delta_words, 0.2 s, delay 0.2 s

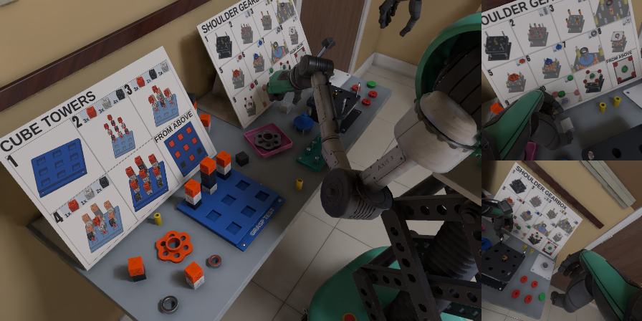R 415 485 987, -7 100 7, -74 -10 66, 40, tips 15 19 124, 21 74 125, 4 74 125, -12 75 122, -27 77 109. L 138 667 918, 19 94 29, 83 1 -56, 25, tips 15 -19 125, 15 -75 126, 6 -43 74, -10 -40 66, -21 -39 59. Camera 1519, 1 71 70, 100 -1 0

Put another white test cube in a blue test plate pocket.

R right 0 open 1t500500500i500500500m500500500r500500500l500500500 L left 1 down 29 ccw 1 close 15t500490500i500512500m500500500r500500500l500500500
